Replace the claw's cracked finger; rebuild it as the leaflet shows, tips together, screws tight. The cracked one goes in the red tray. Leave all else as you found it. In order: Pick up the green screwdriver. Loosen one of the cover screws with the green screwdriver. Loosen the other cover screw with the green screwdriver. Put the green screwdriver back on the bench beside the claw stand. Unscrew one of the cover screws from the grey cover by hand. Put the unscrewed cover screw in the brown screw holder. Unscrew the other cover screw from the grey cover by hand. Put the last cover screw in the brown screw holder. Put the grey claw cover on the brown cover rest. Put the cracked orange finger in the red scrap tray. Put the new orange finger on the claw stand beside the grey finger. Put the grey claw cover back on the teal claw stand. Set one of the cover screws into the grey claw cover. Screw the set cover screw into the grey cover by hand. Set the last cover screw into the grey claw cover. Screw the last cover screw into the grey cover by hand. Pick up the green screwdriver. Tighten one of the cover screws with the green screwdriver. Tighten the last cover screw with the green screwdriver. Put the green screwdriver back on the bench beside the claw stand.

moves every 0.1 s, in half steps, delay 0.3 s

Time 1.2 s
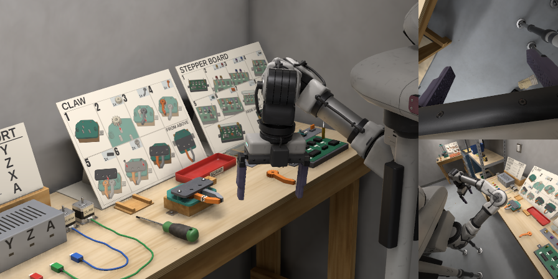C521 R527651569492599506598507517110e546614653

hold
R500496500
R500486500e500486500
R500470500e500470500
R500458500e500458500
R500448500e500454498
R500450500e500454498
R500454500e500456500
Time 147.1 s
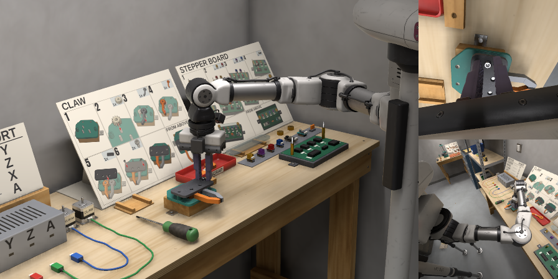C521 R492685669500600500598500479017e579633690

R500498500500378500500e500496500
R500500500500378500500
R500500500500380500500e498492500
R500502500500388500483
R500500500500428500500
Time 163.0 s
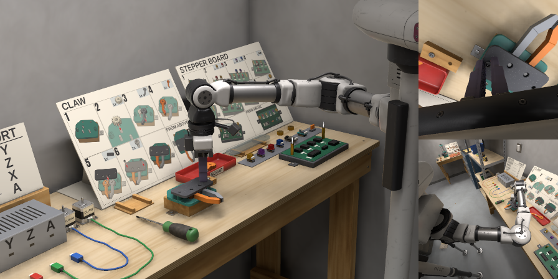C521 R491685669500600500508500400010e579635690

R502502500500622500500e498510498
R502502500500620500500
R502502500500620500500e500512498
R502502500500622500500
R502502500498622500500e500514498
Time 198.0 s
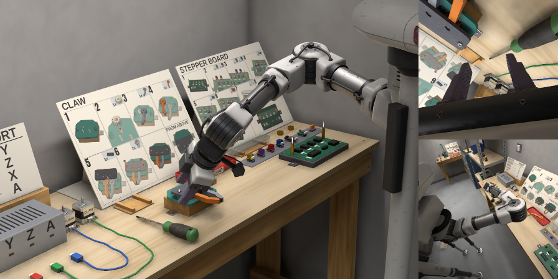C521 R478678634453579540516552416054e561610679

R503496480562442474500e473500478
R503496480564444472500e472500474
R501496480566446470500e470498472
R503496478568448471500e468500470
R503496478568452469500e466494464
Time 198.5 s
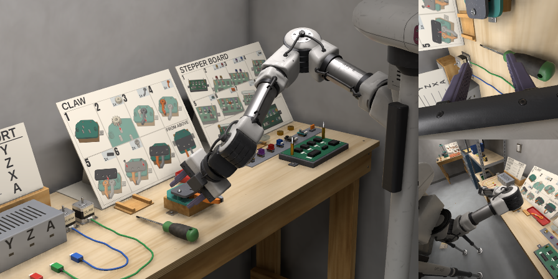C521 R479677628442566549564573478054e554601671

R503496478570456469500e467494462
R503500478570458467500e465494456
R503512480566462466500
R501532484552474475500
R501548490533484484500
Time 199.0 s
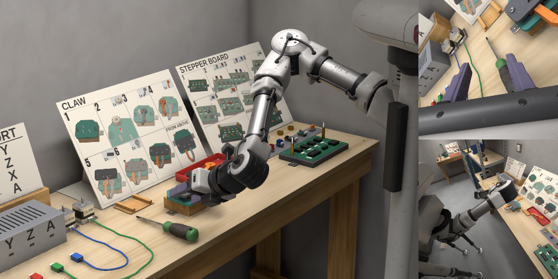C521 R480675622434550556575542551054e545600662

R502552496517492491500
R500540500
R500524498
hold
R500502500500500500500
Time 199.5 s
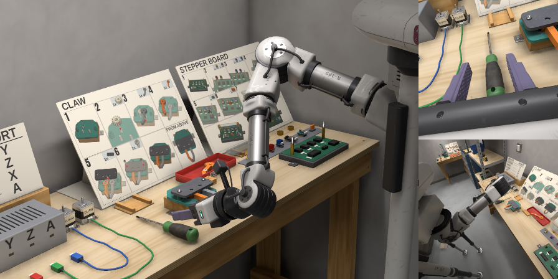C521 R480684619430539560565500576054e536602651

hold
R498500502
R487506511
R477516520500502500500
R479532521e494518498
R485542511
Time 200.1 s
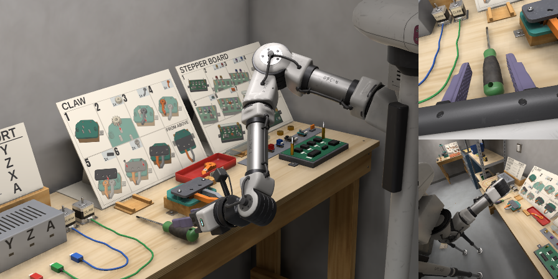C521 R480687619430539560565500576054e535605651

R494536504
R500526500
R500514500
hold
hold
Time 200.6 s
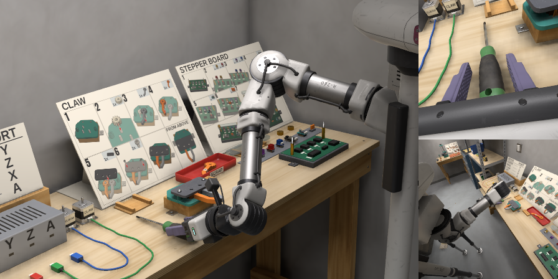C521 R476694623431539560566500576054e534610651

R502500500500500500460
R500500500500500500460
R500500500500500500460
hold
R500500500500500500460
R500500500500500500490
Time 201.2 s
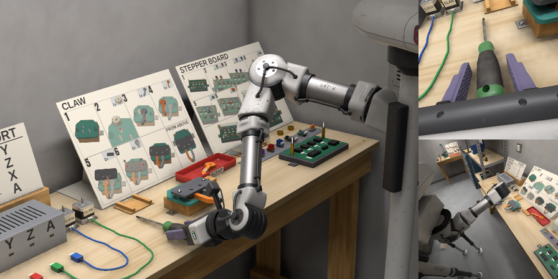C521 R476697623430539560565500576050e534612651

R500500500500500500490
R500500500500500500490
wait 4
R500478500
R502456500498500498500
R506436504494500496500e532462534
R510424507491500489500e547462551
R513416513485500481500e567462571
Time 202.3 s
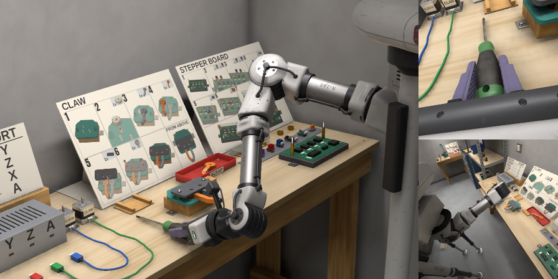C521 R476695623430539560565500576033e534610651

R517410519478500474500e585470582
R518410531470500466500e596480585
R519408539465500460500e597502581
R515412547461500455500e588506566
R511416551459500453500e567498543
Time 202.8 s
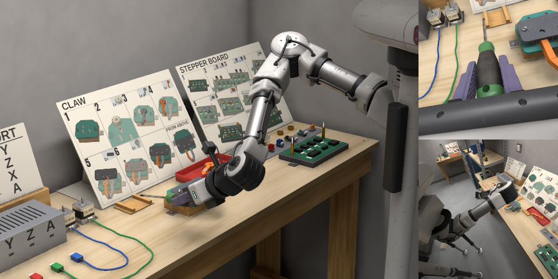C521 R479675625437556555566500575033e549601666

R506418557459500451500
R506424565457500451500
R509440577455500449500e504500502
R514456585455500449500e492504497
R526474590457500451500e486514497
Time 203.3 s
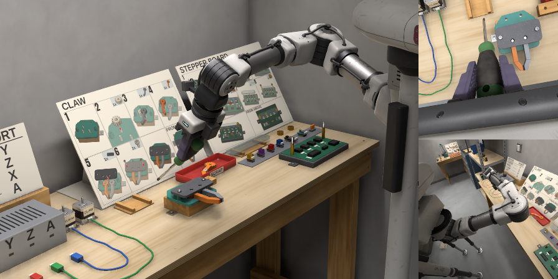C521 R483652638469591528566499575033e569600681

R534494589461500455500e486514497
R533508578470500464500e490506495
R526516560478500474500e488498493
R514522535489500485500e492500495
R505522516496500494500e496498498
